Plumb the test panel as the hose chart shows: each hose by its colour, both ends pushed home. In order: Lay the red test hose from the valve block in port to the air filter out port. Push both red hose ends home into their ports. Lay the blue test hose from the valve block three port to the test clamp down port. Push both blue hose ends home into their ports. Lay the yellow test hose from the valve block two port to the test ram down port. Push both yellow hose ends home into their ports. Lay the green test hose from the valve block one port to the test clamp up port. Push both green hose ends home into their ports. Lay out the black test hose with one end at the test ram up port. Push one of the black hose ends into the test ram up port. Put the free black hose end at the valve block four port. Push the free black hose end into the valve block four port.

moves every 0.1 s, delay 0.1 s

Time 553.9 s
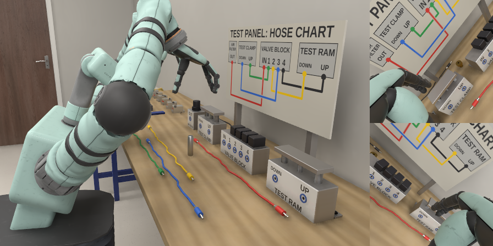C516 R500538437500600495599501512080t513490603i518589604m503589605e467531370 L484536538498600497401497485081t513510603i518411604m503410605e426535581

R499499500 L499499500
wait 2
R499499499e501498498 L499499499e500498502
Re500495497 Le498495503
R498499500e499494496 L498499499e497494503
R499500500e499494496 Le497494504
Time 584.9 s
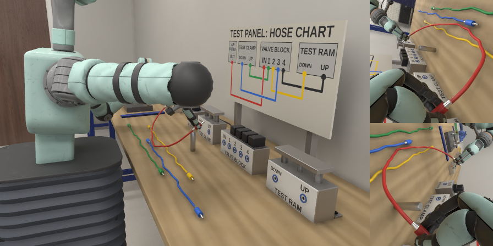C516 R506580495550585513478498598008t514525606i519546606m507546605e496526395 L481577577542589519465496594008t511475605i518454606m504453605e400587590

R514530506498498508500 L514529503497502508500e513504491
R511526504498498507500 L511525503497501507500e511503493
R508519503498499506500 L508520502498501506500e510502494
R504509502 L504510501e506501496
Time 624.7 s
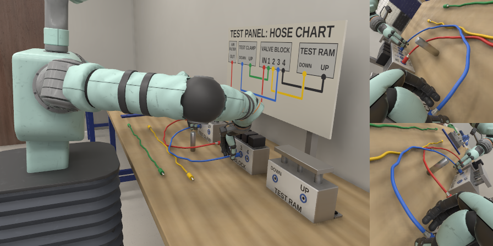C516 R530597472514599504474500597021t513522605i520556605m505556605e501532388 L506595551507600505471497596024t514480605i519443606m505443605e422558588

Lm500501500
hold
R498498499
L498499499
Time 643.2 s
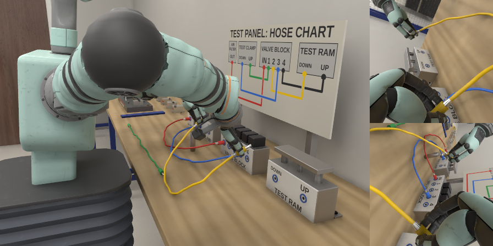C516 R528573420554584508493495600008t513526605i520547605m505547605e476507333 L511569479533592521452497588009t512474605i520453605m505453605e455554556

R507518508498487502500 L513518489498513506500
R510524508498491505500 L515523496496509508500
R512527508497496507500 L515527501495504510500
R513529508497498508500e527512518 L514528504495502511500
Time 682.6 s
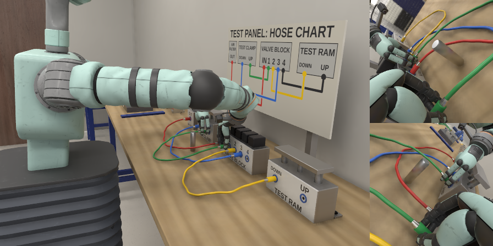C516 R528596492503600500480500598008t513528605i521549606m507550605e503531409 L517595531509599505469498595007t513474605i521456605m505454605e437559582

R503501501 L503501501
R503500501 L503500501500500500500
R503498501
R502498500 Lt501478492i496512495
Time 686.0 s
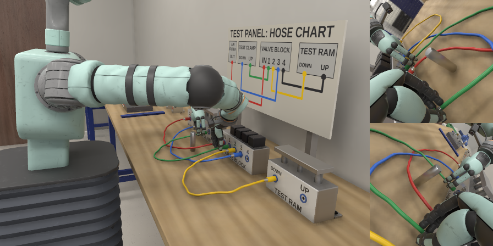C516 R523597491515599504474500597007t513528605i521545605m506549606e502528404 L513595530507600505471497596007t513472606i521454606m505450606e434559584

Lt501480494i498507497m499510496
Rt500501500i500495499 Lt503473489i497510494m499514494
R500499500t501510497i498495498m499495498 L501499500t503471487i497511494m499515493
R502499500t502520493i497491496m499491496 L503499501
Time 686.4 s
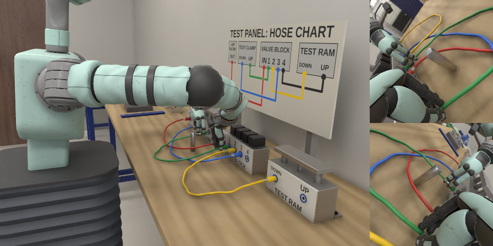C516 R523597491515599504474500597007t513526605i521542606m506549605e502528404 L513595530507600505471497596003t513469605i520455606m506451606e435559584

R505499501t503526489i496488494m499489494 L505499502
R508499502 L508499503i497514494
R510499503i495488495m499490495 L511500504
R512500504i493489495 L513501504
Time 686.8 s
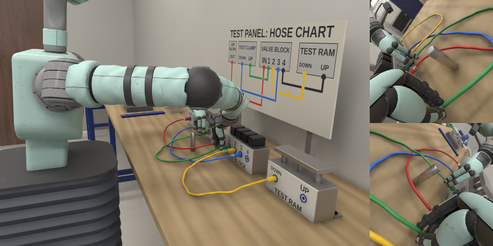C516 R524597491514599504474500597004t515528604i524542605m506547604e502529405 L514595530507600505471497596003t515469605i521454606m509451606e436559583

R514500505i493488495m498489495 L514501504
R515499504t500525490i493485494m498488495 L516500506
R515500503 L517500507
R515500503 L515502507t494477490i495511495m496513493
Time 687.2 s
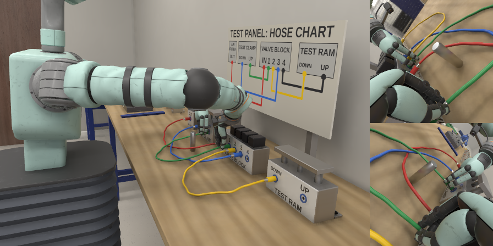C516 R526596492514599504474500596003t519529604i523544606m505547605e503531408 L517594531507600505471498596002t523468605i523454606m509452606e439558580

R514501503 L514503507t491482493i495509496m496510495
Rt496525489m499486493 Lt490488497i496507498m496508497
R510502502 L509504505t489491498i496506498m497506497
R504502500 L502504502
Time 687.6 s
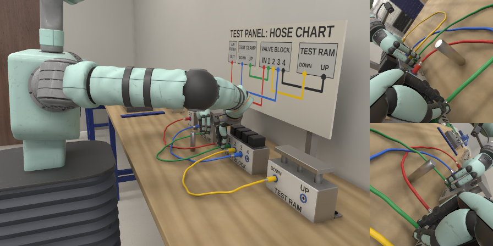C516 R527596492515599504474500596003t521530604i525545606m505547605e503531409 L518594531507600505471497596003t524468605i522453606m506451607e440558579

R499502498 L497504501
R497502497 L495503500
R496501497 L495503499
hold
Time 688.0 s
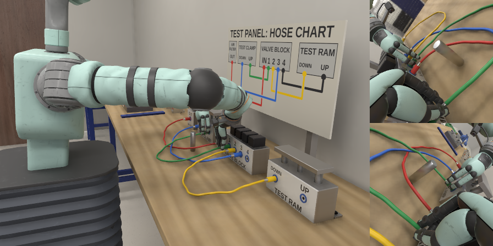C516 R526597492515599504474500597003t519530605i524544606m505547605e503530406 L517594531507600505471497596003t519468606i520454606m505451606e438558582

hold
L497502500
hold
R497500498t497523491i493487495m500489495 Lt496492497i499504499m500506498
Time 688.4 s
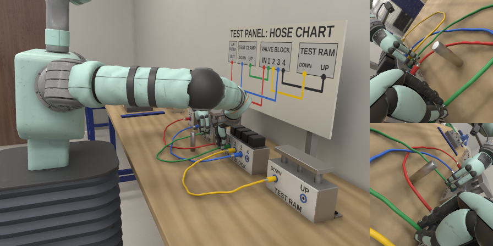C516 R526597492515599504474500597003t518529605i523543606m505547605e502530406 L517594531507600505470497596003t517468606i520454606m505451606e437558582

Rt496511496i496496498m500498498 L497502499t496500498i500497499m500499499
R496500498t496496499i499510500m500508500 L496502499t496508499i501488500m500493499
Rt496490500i501516501m499511500 L497501499t496511499i501490499m500490499
R497498499t497489500i500516499m500511500 L498498499t498511500i500490500m500491500
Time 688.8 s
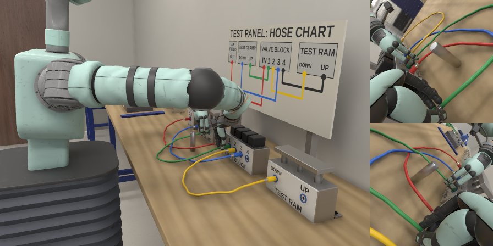C516 R525597491515599504474500597008t515528604i521547606m505551605e502530405 L516595531507600505470497595012t514472605i520448606m505447605e436559582

R497496499t498492500i499510498m500506500 L498496499t499506500i499496500m500495500
R496489499t499497500i499503499 L496490499m500499500
R493479499500501500500 L493479498
R487473496500504500500t500501500e497477491 L487473497500496500500
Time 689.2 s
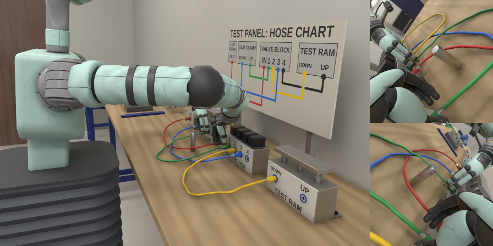C516 R524594491515599504474500597027t512519604i520559605m505559605e502528404 L515592531507600505471497596026t513480605i520442605m505441605e436558583

R478475492500510501500m500499500 L478475494499490500500
R476480489500514501500 L474480495499486501500e484495515
R481486485500516501500 L475486499499484501500
R488491482501517502500 L479491505498483501500
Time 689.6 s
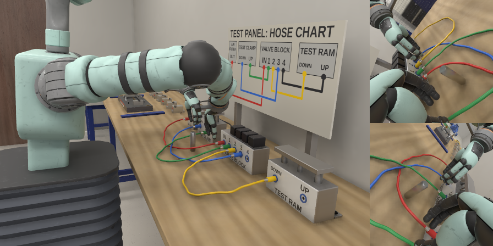C516 R516584487515599502491500600026t512520604i520559605m505559605e500516398 L506582530506600506455498589026t513480605i520442605m505441605e431553589

R495494480501518502500 L484495512498482501500
R499497479500518502500 L487497515499482501500
R500498478500517502500 L487498517499483501500
R500498478500517501500 L487498518498483501500
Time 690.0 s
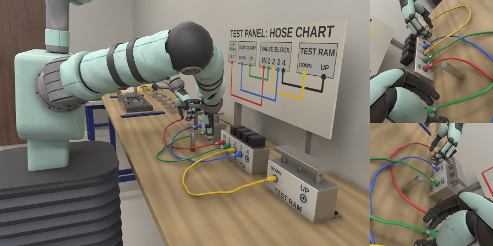C516 R514582478513599499519498598026t512520604i520559605m505558605e495508390 L499580536504600505432499573026t513480605i520442605m505441605e422550596

R500498478500518501500e490491485 L487498517499482501500
R500498478501518501500 L487498517499482501500
R500498478501518501500 L487498517499483501500
R501498478500518502500 L488498517499483500500
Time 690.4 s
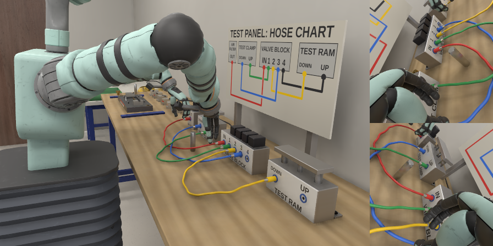C516 R515582469511599497545497589026t512520604i520559605m505558605e490505382 L494580545501600503414500552026t513480605i520442605m505441605e412547600

R501498478500518502500 L488498517499482500500
R500498477500518501500 L487498517499482501500
R500498477500517501500 L487498517499483501500
R501498478500517501500 L487497517499483501500
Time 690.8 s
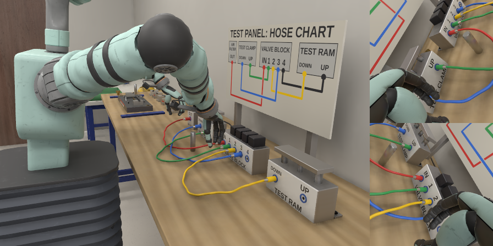C516 R515582459507600496568498573026t512520604i520559605m505558605e485506375 L488580554500600501404500526026t513480605i520442605m505441605e404543603

R501498478500518501500 L487497517499482501500
R501498478501518501500 L487498517499482501500
R501498478501518501500 L487498518499483501500
R501498478500517501500 L487498517499483501500
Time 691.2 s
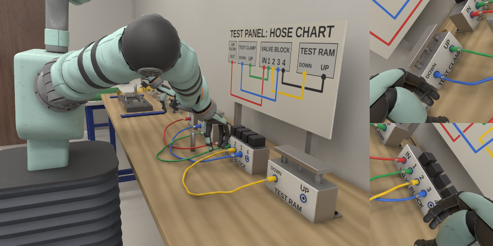C516 R516581449504600495585499552026t512520604i520559605m505558605e480506369 L482579563499600499400499499026t513480605i520442605m505441605e397538605

R501498479500517502500 L488498517500483501500
R500498481500515501500 L489498514500485501500
R500498486500511501500 L491498511500489501500
R500498491500507501500 L494498507500493500500
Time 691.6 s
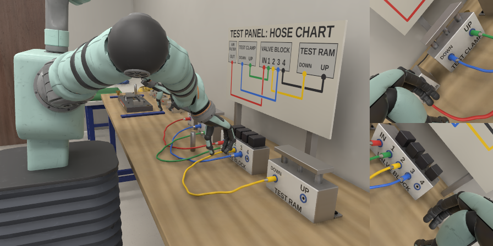C516 R517581441501600495595500530026t512520604i520559605m505558605e476506364 L476579571498600498403498475026t513480605i520442605m505441605e392533606

R500498496499503500500
hold
hold
hold
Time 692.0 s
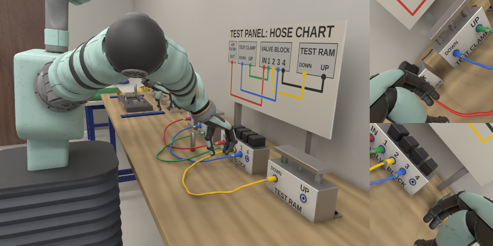C516 R517581439500600495597501526026t512520604i520559605m505558605e475506364 L475579572499600497404498471026t513480605i520442605m505441605e391532606

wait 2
R499500500 L499499499
hold
L500499500
hold
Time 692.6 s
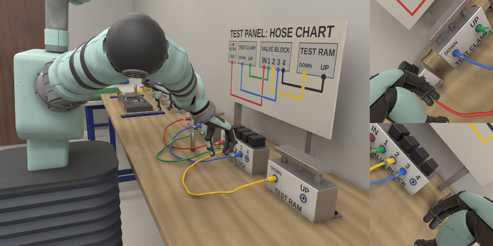C516 R517581439501600495597501526026t512520604i520559605m505558605e475506364 L475579572498600497404498471026t513480605i520442605m505441605e391532606

hold
hold
B501505500
B502514500
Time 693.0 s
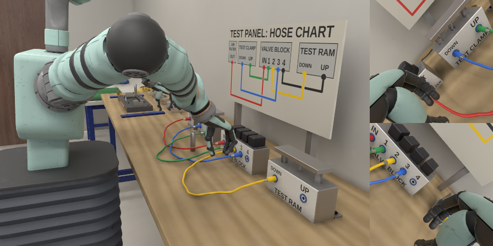C516 R517581439501600495597501526026t512520604i520559605m505558605e475506364 L475579572498600498404498471026t513480605i520442605m505441605e391532606

B504524500
B505533500
B507541500
B508548500
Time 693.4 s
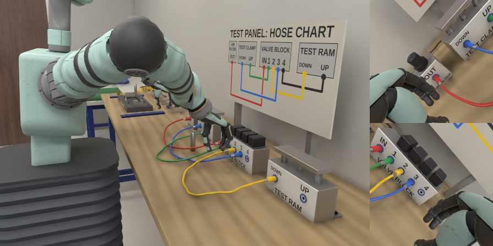C516 R515581451500600495597501526026t512520604i520559605m505558605e474506374 L473579584498600498404498471026t513480605i520442605m505441605e389532616

B509555499
B510560499
B510563500
B510564500
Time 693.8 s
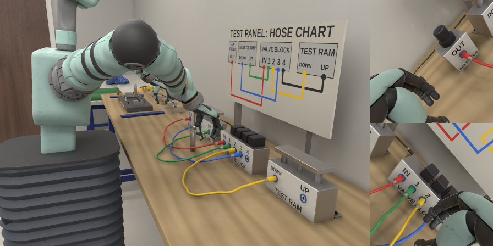C516 R511581476500600495597501526026t512520604i520559605m505558605e469506398 L469579609498600498404498471026t513480605i520442605m505441605e385532640

B510565500
B510565500
B510562499
B510557499
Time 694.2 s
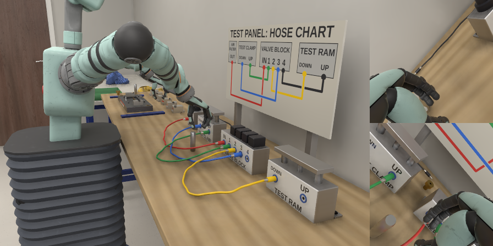C516 R506581505501600495597501526026t512520604i520559605m505558605e464506427 L464579638499600497404498471026t513480605i520442605m505441605e380532669

B509552500
B507545500
B506537500
B505529500
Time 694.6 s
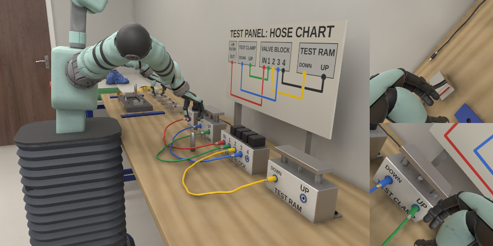C516 R502581528501600494597501525026t512520604i520559605m505558605e460506450 L461579661498600497404498472026t513480605i520442605m505441605e377532692

B503520500
B501510500
hold
hold
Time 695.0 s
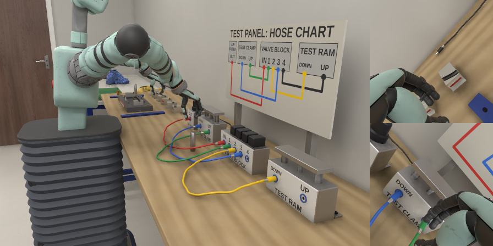C516 R501581535501600494597501526026t512520604i520559605m505558605e458506459 L459579668499600497404498472026t513480605i520442605m505441605e376532702

hold
hold
hold
L511500502
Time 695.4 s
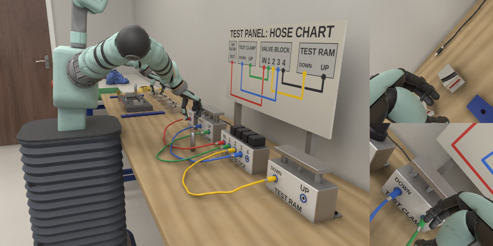C516 R501581534500600495597501526026t512520604i520559605m505558605e459506460 L460579667498600498404498471026t513480605i520442605m505441605e375532702

L525501501
L536501502
L544502503
L548502503
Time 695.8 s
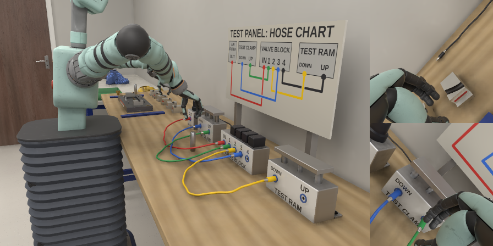C516 R501581534501600495597501526026t512520604i520559605m505558605e459506460 L472580669498600497404497472026t513480605i520442605m505441605e384538701

L549502503
L550502503
L550502503
L550502503
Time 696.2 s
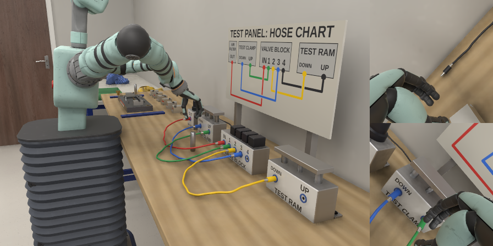C516 R501581534501600495597501526026t512520604i520559605m505558605e459506459 L495582670497600497404496472026t513480605i520442605m505441605e403545694

L549503504
L547502504
L543501503
L534500502
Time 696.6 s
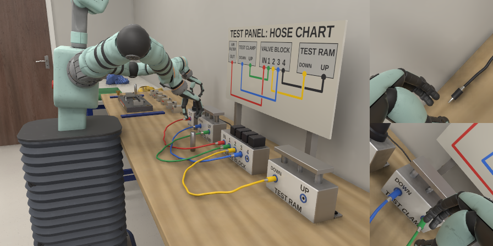C516 R501581534501600495597501526026t512520604i520559605m505558605e459506459 L517584672497600497404496472026t513480605i520442605m505441605e420548683

L524500501
L512499501
L503498501
L499498501500499499500
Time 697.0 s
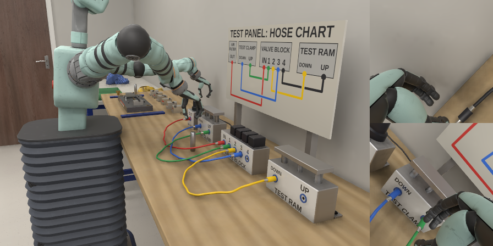C516 R501581534500600495597501526026t512520604i520559605m505558605e458506459 L526585672498600497404497472026t513480605i520442605m505441605e429547675

hold
hold
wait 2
L499498501
hold
